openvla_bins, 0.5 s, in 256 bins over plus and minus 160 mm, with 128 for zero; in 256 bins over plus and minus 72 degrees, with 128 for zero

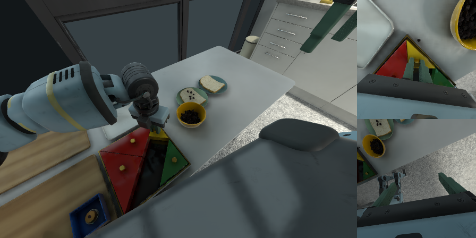R 318 -171 255, 0 58 81, 89 -37 26, 110. L -87 39 445, 1 58 81, 94 27 -21, 14. Base. Camera 440, 0 -58 -81

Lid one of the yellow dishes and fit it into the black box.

128 128 128 128 128 128 255 128 129 129 128 128 128 0 128 128 128
